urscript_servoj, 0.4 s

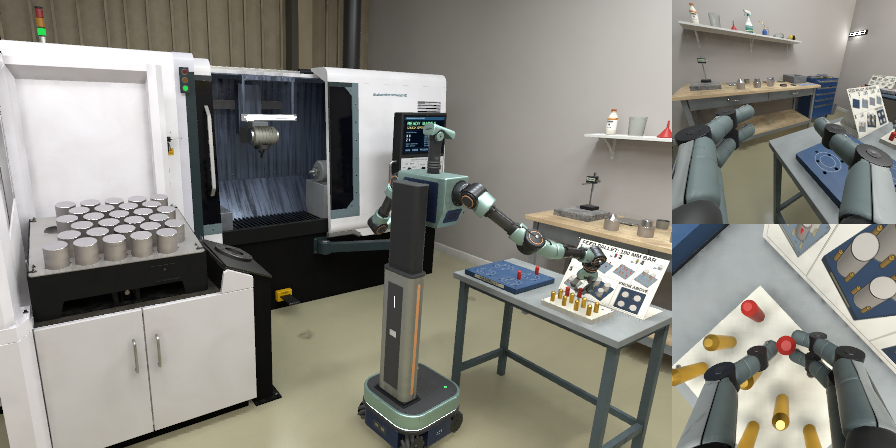R joints 25 48 45 68 -77 10, 516 -583 81, 31 31 -90, 70 -72 0, 12, tips 0 -15 145, 12 16 147, -12 13 147. L joints -8 31 118 88 -27 37, 558 201 328, 80 -60 0, -59 -80 -1, 66, tips 0 42 145, 12 -41 147, -12 -41 147. Torso joints 810. Base. Camera -1686 -1493 926, 59 77 -25, 80 -60 2
servoj([0.4328, 0.8318, 0.7922, 1.1926, -1.3457, 0.1671]) # right
rq_move(230) # right
set_thumb([0.000, -0.015, 0.145]) # right
set_index([0.012, 0.016, 0.147]) # right
set_middle([-0.012, 0.013, 0.147]) # right
servoj([-0.1325, 0.5478, 2.0562, 1.5426, -0.4665, 0.6372]) # left
rq_move(121) # left
set_thumb([0.000, 0.042, 0.145]) # left
set_index([0.012, -0.041, 0.147]) # left
set_middle([-0.012, -0.041, 0.147]) # left
set_torso([0.810])
set_base([0.000, 0.000, 0.0000])

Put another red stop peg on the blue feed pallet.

servoj([0.3525, 0.9162, 1.1211, 1.2497, -1.4434, 0.4245]) # right
rq_move(255) # right
set_thumb([0.000, -0.006, 0.142]) # right
set_index([0.012, 0.009, 0.144]) # right
set_middle([-0.012, 0.007, 0.145]) # right
servoj([-0.1313, 0.5477, 2.0540, 1.5447, -0.4672, 0.6353]) # left
rq_move(120) # left
set_thumb([0.000, 0.043, 0.145]) # left
set_index([0.012, -0.041, 0.146]) # left
set_middle([-0.012, -0.041, 0.146]) # left
